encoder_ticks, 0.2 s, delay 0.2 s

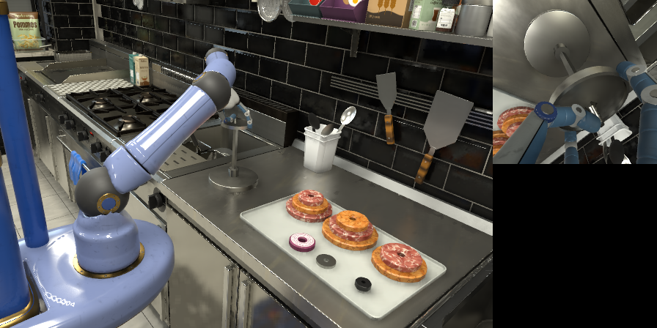R joints 8 53 74 71 -65 75 45, 620 276 229, 33 8 -94, 91 24 34, 86, tips 0 22 116, 59 28 149, -60 27 149. Torso joints 591. Base. Camera -184 -760 673, 59 69 -41, 78 -63 6
2136,2656,2895,2850,1309,2905,2556,86,0,22,116,59,28,149,-60,27,149,591,0,0,2048

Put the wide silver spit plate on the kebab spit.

2150,2692,2852,2937,1267,2815,2615,72,0,22,116,39,25,151,-39,24,151,590,0,0,2048
